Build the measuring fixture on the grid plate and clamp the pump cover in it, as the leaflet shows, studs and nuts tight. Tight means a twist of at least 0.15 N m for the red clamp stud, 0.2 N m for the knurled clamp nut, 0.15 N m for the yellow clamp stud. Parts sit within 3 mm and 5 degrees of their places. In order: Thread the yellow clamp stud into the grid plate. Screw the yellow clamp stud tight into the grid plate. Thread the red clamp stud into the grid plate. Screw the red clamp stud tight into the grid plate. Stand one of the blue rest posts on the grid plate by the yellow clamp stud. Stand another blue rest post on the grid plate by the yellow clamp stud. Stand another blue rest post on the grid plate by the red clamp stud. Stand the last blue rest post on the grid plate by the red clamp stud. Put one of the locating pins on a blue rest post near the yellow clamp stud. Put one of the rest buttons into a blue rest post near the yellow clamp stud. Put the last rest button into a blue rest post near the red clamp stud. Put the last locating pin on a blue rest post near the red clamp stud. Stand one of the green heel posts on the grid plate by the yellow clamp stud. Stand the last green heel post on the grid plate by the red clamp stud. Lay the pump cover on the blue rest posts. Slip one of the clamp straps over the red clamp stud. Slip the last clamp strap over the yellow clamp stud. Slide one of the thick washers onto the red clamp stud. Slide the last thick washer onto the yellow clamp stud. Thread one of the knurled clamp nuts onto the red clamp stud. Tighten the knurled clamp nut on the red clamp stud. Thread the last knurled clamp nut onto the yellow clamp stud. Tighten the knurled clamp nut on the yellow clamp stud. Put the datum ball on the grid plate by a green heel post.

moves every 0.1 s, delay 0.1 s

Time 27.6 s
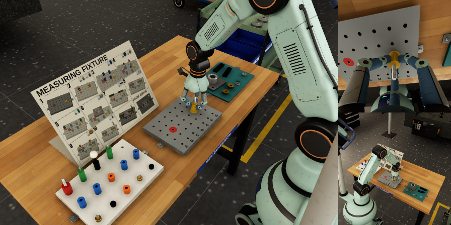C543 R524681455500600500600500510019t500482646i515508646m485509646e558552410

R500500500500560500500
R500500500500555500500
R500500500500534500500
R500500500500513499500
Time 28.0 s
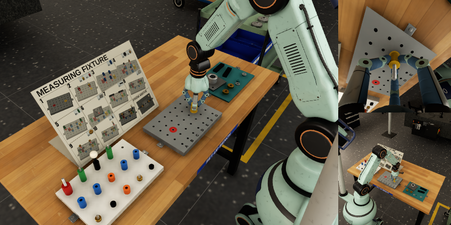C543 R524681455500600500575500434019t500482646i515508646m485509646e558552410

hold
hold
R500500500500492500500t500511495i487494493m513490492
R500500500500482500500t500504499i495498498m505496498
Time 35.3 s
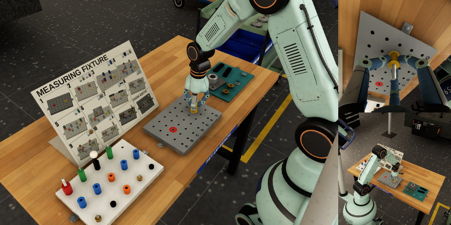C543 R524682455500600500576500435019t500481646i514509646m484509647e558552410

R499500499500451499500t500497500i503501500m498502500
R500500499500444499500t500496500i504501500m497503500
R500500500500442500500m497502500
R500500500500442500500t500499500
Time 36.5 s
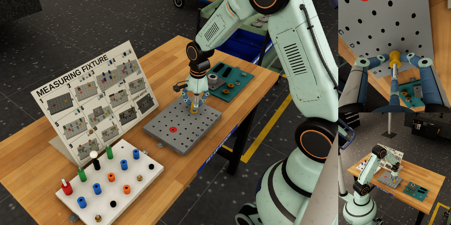C543 R524681455500600500493500600030t500477647i520511646m479512647e558552410

R499500500500446500500
R500500500500466500500
R500500500
hold
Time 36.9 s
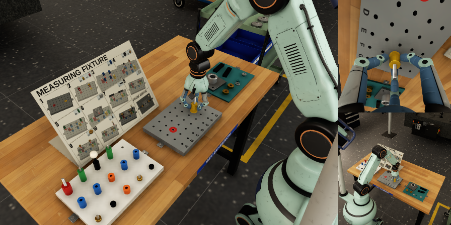C543 R524681455500600500429500571031t500476647i520511646m479512647e558552410

R500500500500500500500
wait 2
Rt500505500i496498500m505497499
hold
R500500501t500505500m505497500
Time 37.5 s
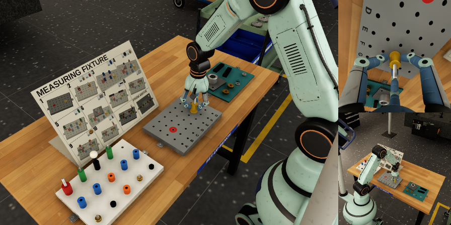C543 R524681455500600500428500570030t500477647i519511646m480512647e558552410

R500500501500502500500t500505500i496498500m504497500
R500501500500507500500t500505500i501500500m499500500
R500501500500515500500t500504498i494497497m506497497
R500501500500532500500t500512493i484491491m516490490
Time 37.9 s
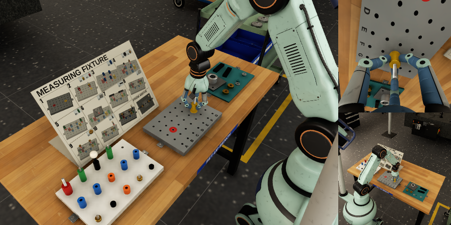C543 R524681455500600500432500573022t500482647i517509647m483510647e558552410

R499500500500547500500t500519489i475486484m525485483
R500499500500552500500t500520489i473487483m525485483
R500499500500553500500
R500499500500554500500
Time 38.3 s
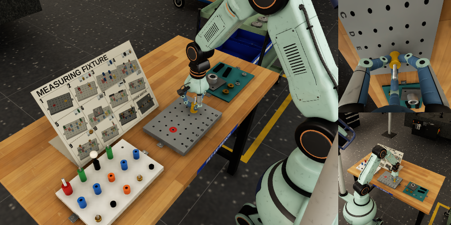C543 R524682455500600500497500600018t500484646i516508646m485509646e558552410

R500499501500552500500
R500499501500545500500
R500499501500535500500
R500499501500531500500
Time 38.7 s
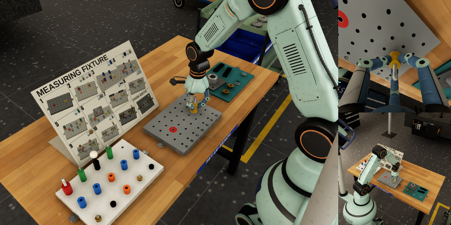C543 R524682455500600500557500582018t500484646i516508646m485509646e558553410

R501499500500530500500
R501499500500530500500
R501499500500529500500i474489484
R501499500500529500500
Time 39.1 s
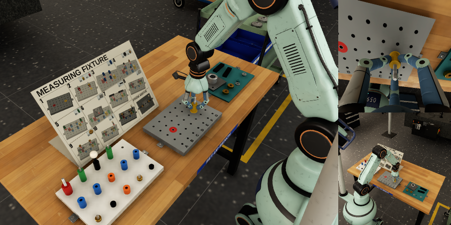C543 R524682455500600500591500543018t500484646i516508646m485509646e558553411

R501499500500529500500
R501499500500530500500
R501499500500530500500
R501499500500530499500i473490483
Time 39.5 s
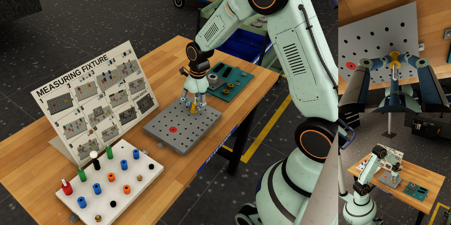C543 R524682455500600500600500505018t500484646i516507646m485509646e558553411

R501499500500530499500
R501499501500529500500i471493483m522484484
R501499501500529500500i470494483m520483485
R502499500500522500500
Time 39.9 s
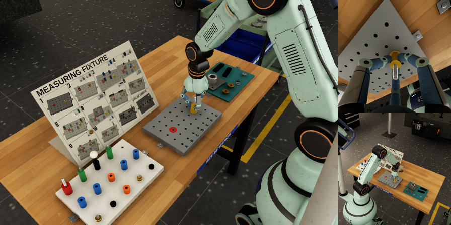C543 R524682455500600500593500462018t500484646i518505646m488511645e558553411

R502499500500515500500i469497483m519479484
R501499499500512500500
R501499499500510500500i469500484m518476484
R501500500500496500500t501519489i468501483m517475484
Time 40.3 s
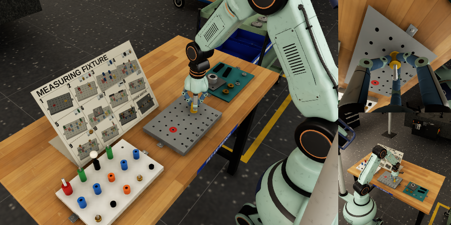C543 R524682455500600500580500440018t500484646i517503645m488514645e558553411

hold
Rt501519489i468502483m517474483
hold
hold
R500499499t500510495i483501493m511487492
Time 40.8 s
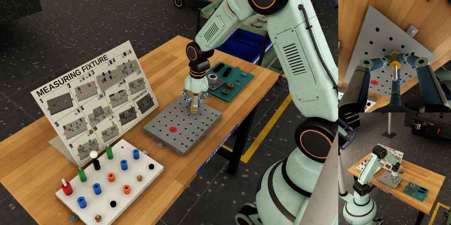C543 R524682456500600500582500443018t500484645i516504645m487513646e558553411

R500498499t500499500i500499500m501500500
R500497499t500498500i502501500m498501500
R500495499t500496500i503502500m497501500
R500487499t500491500i506507500m492502500
R499477498t500490500i507509500m491501500
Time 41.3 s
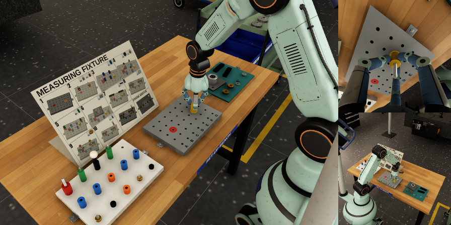C543 R524679455500600500582500442027t500479646i521506646m483515646e559551409

R494464494t500493501i504508501
R488456489500499500500m496499501
R480459481500495500500
R472466474500490500500m499499500
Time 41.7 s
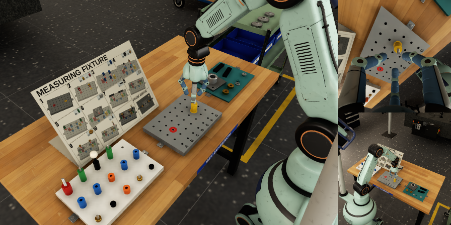C543 R520664452499600501583501444040t500472647i525514646m476515647e562546402

R465478467499480500500
R462488464499470499500
R460495463499463500500
R460499463499459500500
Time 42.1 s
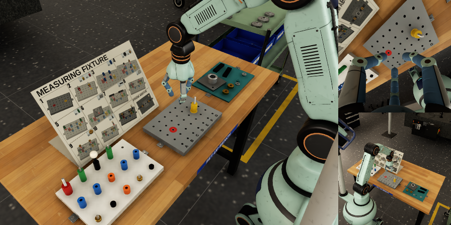C543 R505655438500600500597500476040t500472647i525514647m476514646e561543394

R461500465499457500500
R462501466499456501500
R464501466499456501500
R465501466499456501500
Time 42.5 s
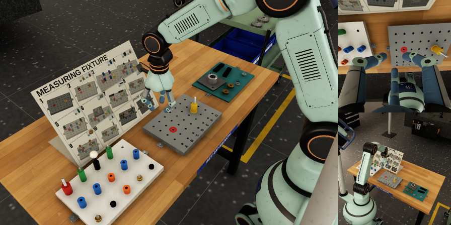C543 R488655422500600500592500540040t500472647i525514647m476514646e554545390

R466501468500456501500
R467501469500456501500
R466501469499456500500
R466501468499456500500
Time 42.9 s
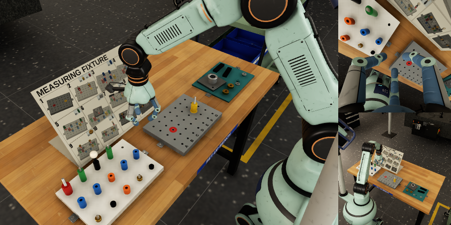C543 R473656408500600500548500588040t500472647i525514647m476514646e546549387

R465502468499456501500
R465502468499455501500
R464501467500456501500
R462501464500456501500
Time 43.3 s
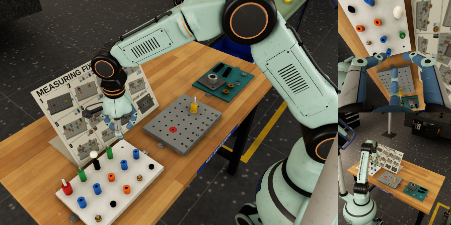C543 R455656393500600500474500597040t500472647i525514647m476514646e533557381

R461500463500458500500
R461500463500460500500
R460502462499463501500
R460506462499469501500
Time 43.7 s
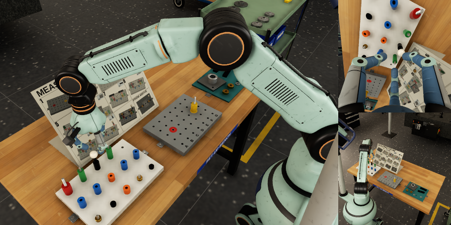C543 R438656377501600500423500564040t500472647i525514647m476514646e521570373

R463515465500481501500
R466525468500491501500
R472536475
R480544483
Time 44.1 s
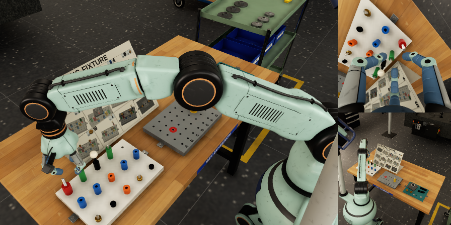C543 R423667363501600500412501548040t500472647i525514647m476514646e509593365

R489540491
R496532496
R499518499
R500508500
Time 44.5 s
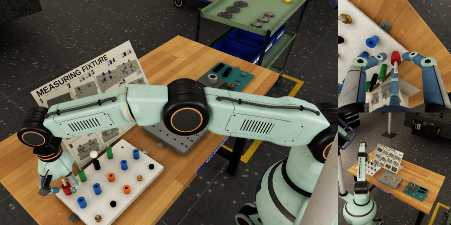C543 R420680360500600500413500549040t500472647i525514647m476514646e506603364

R499502500
hold
R500500500
hold
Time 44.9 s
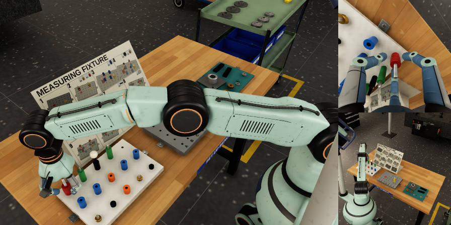C543 R420681360500600500413500549040t500472647i525514647m476514646e506603364

Rt500506500i496498500m504498500
R499501501
R498503502t500506500i496498500
R498503502t500506500i496497500m504498500
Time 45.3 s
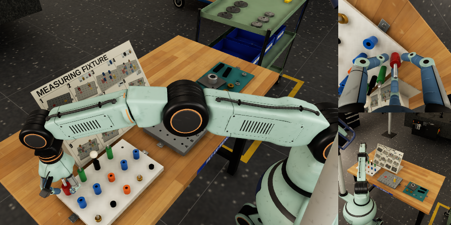C543 R420681361500600500413500549032t500477647i522513647m479512646e505603364

Rt500506500i496497500m504498500
Rt500506500i496497500m504498500
Rt500506500i495498500m504498500
R500500500t500500499i495498500m504497500
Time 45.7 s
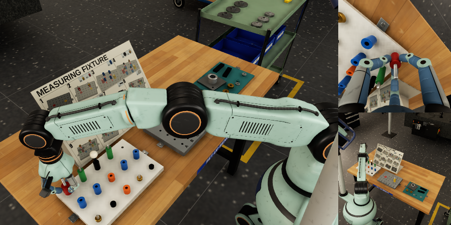C543 R420682361500600500413500549022t500483647i518510647m482511647e505605364

Rt500504498i495498498m504497498
Rt500511495i488493494m511493494
Rt500517492i482490489m518490489
R500498500t500517491i480488487m520489488
